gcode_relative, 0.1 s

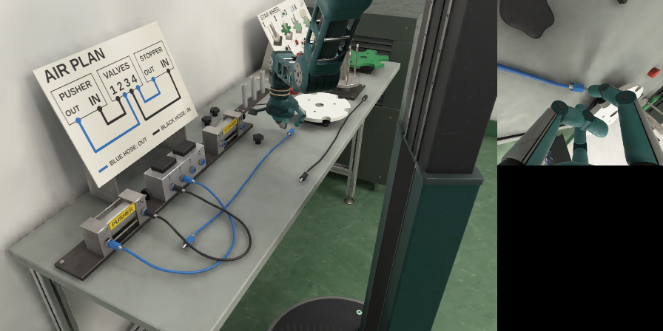R 176 -443 860, -23 -48 -85, -36 -77 53, 34, tips 0 29 106, 20 12 152, -21 12 153. Base. Camera 210 793 1534, 7 -83 -56, -100 -6 -3

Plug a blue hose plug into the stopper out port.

G91 G1 X-0.1 Y0.6 Z-9.0 A0.0 B0.0 C0.0 S34.3
